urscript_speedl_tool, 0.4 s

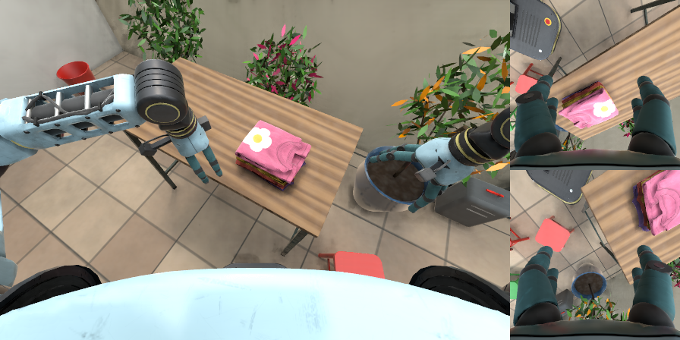R 332 411 210, -16 98 11, -50 -18 85, 112, tips 19 -66 131, 19 66 131, -19 66 131, -19 -66 131. L -136 414 282, 0 98 20, -49 -17 85, 112, tips 19 66 131, 19 -66 131, -19 -66 131, -19 66 131. Base. Head 0 60. Camera 653, 0 87 50, 100 0 0

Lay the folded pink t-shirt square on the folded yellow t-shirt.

speedl(in_tool([0.000, -0.002, -0.002, 0.00, 0.00, 0.00]), a=5) # right
rq_move(0) # right
set_thumb([0.000, 0.000, 0.000]) # right
set_index([0.000, 0.000, 0.000]) # right
set_middle([0.000, 0.000, 0.000]) # right
set_ring([0.000, 0.000, 0.000]) # right
speedl(in_tool([0.000, 0.000, 0.000, 0.00, 0.00, 0.00]), a=5) # left
rq_move(0) # left
set_thumb([0.000, 0.000, 0.000]) # left
set_index([0.000, 0.000, 0.000]) # left
set_middle([0.000, 0.000, 0.000]) # left
set_ring([0.000, 0.000, 0.000]) # left
set_base([0.000, 0.000, 0.000])
set_head([0.00, 0.00])
